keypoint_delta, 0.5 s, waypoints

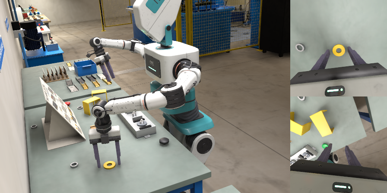R -279 606 1907, 29 95 -10, 33 0 94, 56. L -218 739 1105, 0 100 0, 99 0 13, 77. Base. Camera 1606, -3 37 93, 100 8 0

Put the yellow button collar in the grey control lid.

R500500500 L500503501466501495535500504 B500500500
